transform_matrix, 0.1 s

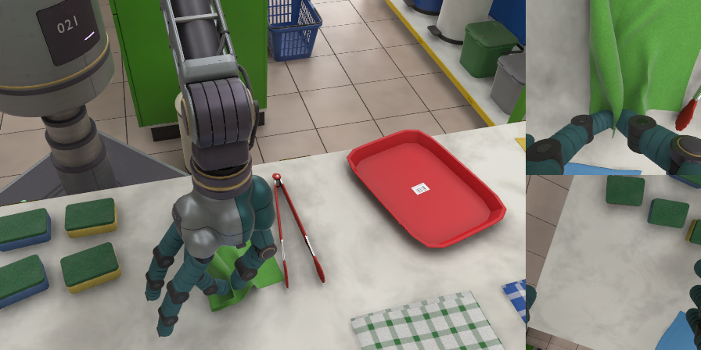R 522 -663 276, 0 0 -100, 34 94 0, 202, tips 0 -119 232, 37 116 235, 0 116 235, -37 116 235. L 812 -303 56, 4 -7 -100, 55 84 -4, 0, tips 0 16 232, 37 -124 232, 0 -10 236, -37 -124 232. Camera 1102 -657 797, -37 58 -72, 85 53 0
right matrix: -0.941 0.339 0.001 0.522 0.339 0.941 0.002 -0.663 0.000 0.002 -1.000 0.276; gripper: 0.202; thumb: 0.000 -0.119 0.232; index: 0.037 0.116 0.235; middle: 0.000 0.116 0.235; ring: -0.037 0.116 0.235
left matrix: -0.835 0.549 0.038 0.812 0.545 0.835 -0.072 -0.303 -0.071 -0.040 -0.997 0.056; gripper: 0.000; thumb: 0.000 0.016 0.232; index: 0.037 -0.124 0.232; middle: 0.000 -0.010 0.236; ring: -0.037 -0.124 0.232

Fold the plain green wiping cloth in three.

right matrix: -0.941 0.339 0.001 0.523 0.339 0.941 0.002 -0.663 0.000 0.002 -1.000 0.276
left matrix: -0.834 0.549 0.058 0.817 0.543 0.835 -0.093 -0.308 -0.099 -0.046 -0.994 0.050; thumb: 0.000 -0.011 0.220; index: 0.037 -0.125 0.232; middle: 0.000 0.030 0.213; ring: -0.037 -0.125 0.232
